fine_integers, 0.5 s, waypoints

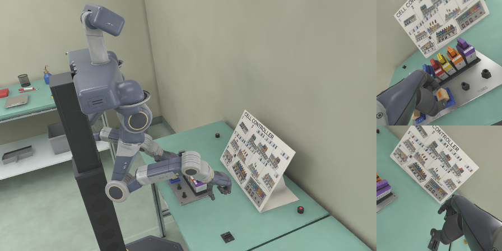R 329 -319 144, 0 0 -100, 100 9 0, 26, tips 15 19 124, 15 75 126, 6 43 74, -10 40 66, -21 39 60. L 247 15 49, 0 -3 -100, -100 -3 0, 12, tips 16 -28 124, 15 -65 125, 7 -45 63, -10 -43 56, -22 -41 51. Base. Camera -68 -1171 986, 29 82 -49, 92 -38 -9
32859,-31890,14364,-21178,-23153,-14,2555,1467,1875,12438,1515,7545,12574,582,4315,7377,-987,3986,6611,-2125,3890,5974,24666,1481,4855,22375,-21745,250,1216,1574,-2780,12395,1501,-6493,12479,673,-4498,6304,-990,-4312,5611,-2183,-4146,5058,0,0,0

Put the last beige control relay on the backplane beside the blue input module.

32820,-31903,14361,-21174,-23149,1,2554,1483,1901,12465,1508,7498,12575,574,4331,7405,-992,3984,6597,-2099,3882,5980,24641,1580,4130,22393,-21739,208,0,1758,-4276,11989,1743,-5133,12078,671,-4455,6308,-1006,-4293,5600,-2146,-4149,5049,5,-2,0
